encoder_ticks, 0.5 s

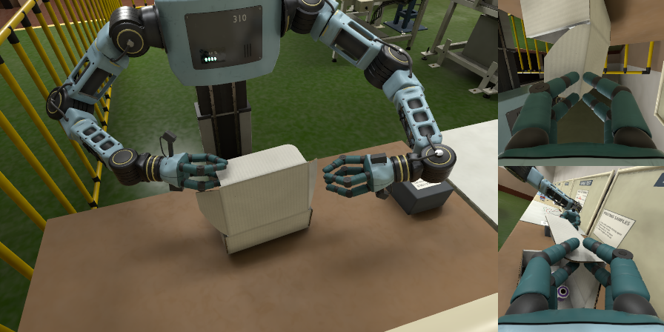R joints -6 54 -19 119 139 -35 -26, 423 -93 229, 36 93 0, 86 -34 37, 3, tips 19 -9 130, 19 10 131, -19 12 132, -19 -10 131. L joints 57 44 -69 61 -36 91 -17, 476 158 184, -33 -90 -28, 93 -36 5, 4, tips 18 10 131, 19 -10 131, -19 -10 131, -19 10 131. Torso joints 793. Base. Camera 882 -137 696, -69 16 -70, 26 96 -3
1978,2657,1829,3400,3631,1653,1756,3,19,-9,130,19,10,131,-19,12,132,-19,-10,131,2701,2549,1265,2745,1637,3087,1854,4,18,10,131,19,-10,131,-19,-10,131,-19,10,131,793,0,0,2048

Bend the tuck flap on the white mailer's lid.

2070,2776,1743,3439,3679,1722,2180,5,18,-11,131,19,11,131,-19,10,131,-19,-11,131,2701,2549,1265,2744,1637,3087,1853,4,18,10,131,19,-11,131,-19,-10,131,-19,11,131,793,0,0,2048
